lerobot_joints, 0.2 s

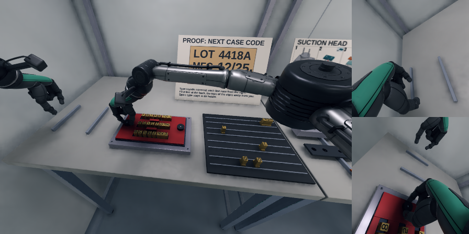R joints 107 9 -96 78 97 -49 -2, 532 158 41, 0 1 -100, 35 94 1, 9, tips 14 29 124, 16 62 125, 7 44 69, -10 40 61, -21 39 56. L joints 84 79 -60 107 68 -73 37, 555 384 101, 0 0 -100, -99 -16 0, 26, tips 15 -18 124, 15 -75 125, 6 -43 74, -10 -40 66, -21 -39 59. Torso joints 180. Base. Camera 180 -5 372, 74 -4 -67, -5 -100 1
{"right_j1.pos": 106.6, "right_j2.pos": 9.2, "right_j3.pos": -95.7, "right_j4.pos": 77.7, "right_j5.pos": 97.3, "right_j6.pos": -48.9, "right_j7.pos": -2.2, "right_grip.pos": 9, "right_thumb_x.pos": 13.9, "right_thumb_y.pos": 28.6, "right_thumb_z.pos": 124.1, "right_index_x.pos": 16.3, "right_index_y.pos": 61.7, "right_index_z.pos": 125.0, "right_middle_x.pos": 6.6, "right_middle_y.pos": 43.5, "right_middle_z.pos": 69.3, "right_ring_x.pos": -9.6, "right_ring_y.pos": 40.0, "right_ring_z.pos": 61.4, "right_little_x.pos": -20.7, "right_little_y.pos": 39.3, "right_little_z.pos": 55.8, "left_j1.pos": 84.4, "left_j2.pos": 78.7, "left_j3.pos": -60.4, "left_j4.pos": 106.9, "left_j5.pos": 68.3, "left_j6.pos": -72.9, "left_j7.pos": 37.2, "left_grip.pos": 27, "left_thumb_x.pos": 15.2, "left_thumb_y.pos": -18.3, "left_thumb_z.pos": 123.8, "left_index_x.pos": 15.0, "left_index_y.pos": -75.2, "left_index_z.pos": 125.3, "left_middle_x.pos": 6.0, "left_middle_y.pos": -43.0, "left_middle_z.pos": 74.3, "left_ring_x.pos": -9.7, "left_ring_y.pos": -40.4, "left_ring_z.pos": 65.7, "left_little_x.pos": -21.0, "left_little_y.pos": -39.1, "left_little_z.pos": 59.4, "t1.pos": 179.7, "forward.pos": 0.0, "left.pos": 0.0, "turn_left.pos": 0.0}

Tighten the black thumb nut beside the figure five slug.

{"right_j1.pos": 112.6, "right_j2.pos": 8.7, "right_j3.pos": -102.6, "right_j4.pos": 83.6, "right_j5.pos": 85.5, "right_j6.pos": -46.0, "right_j7.pos": 28.0, "right_grip.pos": 0, "right_thumb_x.pos": 20.7, "right_thumb_y.pos": 63.6, "right_thumb_z.pos": 109.0, "right_index_x.pos": 21.2, "right_index_y.pos": 30.8, "right_index_z.pos": 110.0, "right_middle_x.pos": 6.6, "right_middle_y.pos": 43.5, "right_middle_z.pos": 67.3, "right_ring_x.pos": -9.6, "right_ring_y.pos": 40.1, "right_ring_z.pos": 59.4, "right_little_x.pos": -20.8, "right_little_y.pos": 39.3, "right_little_z.pos": 54.3, "left_j1.pos": 84.4, "left_j2.pos": 78.6, "left_j3.pos": -60.4, "left_j4.pos": 106.7, "left_j5.pos": 68.2, "left_j6.pos": -72.9, "left_j7.pos": 37.2, "left_grip.pos": 27, "left_thumb_x.pos": 15.2, "left_thumb_y.pos": -18.2, "left_thumb_z.pos": 123.8, "left_index_x.pos": 14.6, "left_index_y.pos": -74.4, "left_index_z.pos": 125.3, "left_middle_x.pos": 6.0, "left_middle_y.pos": -43.1, "left_middle_z.pos": 74.5, "left_ring_x.pos": -9.7, "left_ring_y.pos": -40.4, "left_ring_z.pos": 65.1, "left_little_x.pos": -20.7, "left_little_y.pos": -39.2, "left_little_z.pos": 59.5, "t1.pos": 179.7, "forward.pos": 0.0, "left.pos": 0.0, "turn_left.pos": 0.0}
